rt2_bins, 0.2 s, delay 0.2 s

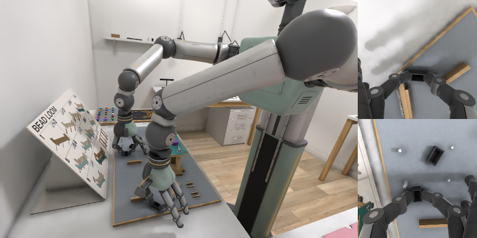R 616 -195 29, -1 0 -100, -100 10 1, 10, tips 0 -15 144, 23 81 143, 0 13 146, -23 80 144. L 580 109 28, 0 0 -100, 58 -81 0, 20, tips 0 20 145, 23 -92 138, 0 -17 146, -23 -87 140. Camera 720 466 456, -43 -82 -37, -90 43 9

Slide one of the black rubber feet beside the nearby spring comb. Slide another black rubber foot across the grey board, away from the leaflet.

0 128 128 128 128 128 128 255 128 128 128 128 129 127 128 128 128 128 128 128 126 127 128 128 128 104 246 128 126 128 128 132 131 128 133 126 128 132 130
